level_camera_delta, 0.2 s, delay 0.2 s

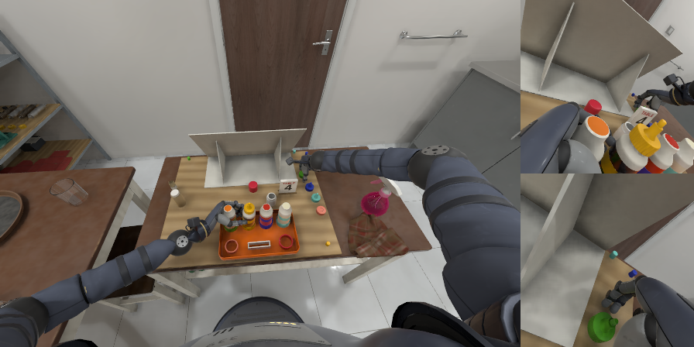R 199 672 554, 0 100 0, 5 0 100, 56, tips 15 11 124, 24 82 125, 7 82 125, -10 40 66, -21 39 59. L -60 612 320, 93 36 9, 10 0 -99, 31, tips 16 -15 124, 21 -63 125, 3 -61 125, -12 -54 120, -28 -59 109. Base. Camera 700, 0 77 64, 100 0 0

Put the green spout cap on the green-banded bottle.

R500500500500500500490t500505500i500495500m500495500r500500500l499500500 L501501500500500500485t501475495i499515495m501509496r500501500l500500500 B500500500
